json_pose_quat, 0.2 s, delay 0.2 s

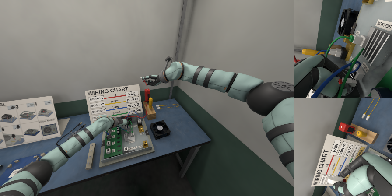R 645 38 409, 19 98 0, 42 -9 -90, 1, tips 13 28 104, 14 46 106, 6 38 53. L 605 190 65, 48 12 -87, -41 91 -10, 0, tips 10 -30 104, 14 -48 105, 6 -38 52. Base. Camera 124 4 642, 82 3 -57, 3 -100 0
{"right": {"position": [0.645, 0.038, 0.409], "rotation": [0.670, -0.703, -0.089, -0.222], "gripper": 0.001, "thumb": [0.013, 0.028, 0.104], "index": [0.014, 0.046, 0.106], "middle": [0.006, 0.038, 0.053]}, "left": {"position": [0.605, 0.190, 0.065], "rotation": [0.255, -0.216, 0.942, 0.004], "gripper": 0.000, "thumb": [0.010, -0.030, 0.104], "index": [0.014, -0.048, 0.105], "middle": [0.006, -0.038, 0.052]}, "base": [0.000, 0.000, 0.000]}

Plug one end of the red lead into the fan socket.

{"right": {"position": [0.644, 0.038, 0.409], "gripper": 0.000, "thumb": [0.018, 0.053, 0.093], "index": [0.019, 0.020, 0.091]}, "left": {"position": [0.606, 0.181, 0.060], "rotation": [0.300, -0.220, 0.928, -0.024], "thumb": [0.016, -0.055, 0.092], "index": [0.019, -0.022, 0.092]}}
